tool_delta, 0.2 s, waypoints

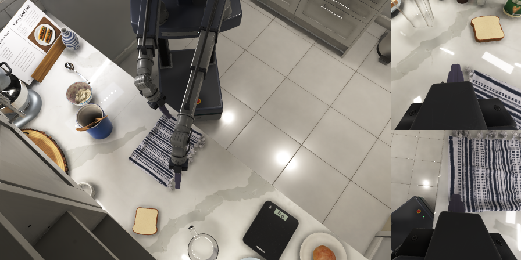R -138 1316 552, 40 86 -33, -63 0 -77, 0. L -83 1289 202, -6 74 -67, -100 0 9, 0. Camera 1343, 0 94 34, 100 0 0

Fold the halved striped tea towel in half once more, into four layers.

R506507491500509500500 L491500491513500486500
